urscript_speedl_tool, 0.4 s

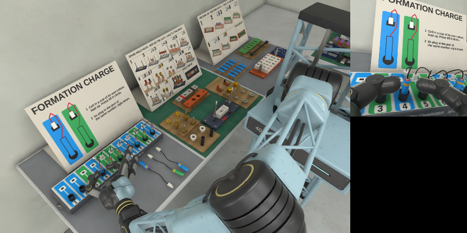R -258 816 551, -56 9 83, 81 -14 56, 23, tips 0 -24 158, 30 121 160, 0 22 160, -30 124 157. Base. Camera 915, 0 70 71, 100 -1 0

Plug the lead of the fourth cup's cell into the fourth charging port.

speedl(in_tool([0.057, 0.011, -0.013, 0.25, -0.38, -0.55]), a=5)
rq_move(217)
set_thumb([0.000, 0.000, 0.000])
set_index([0.000, -0.003, 0.003])
set_middle([0.000, 0.000, 0.000])
set_ring([0.000, 0.000, 0.000])
set_base([0.000, 0.000, 0.000])
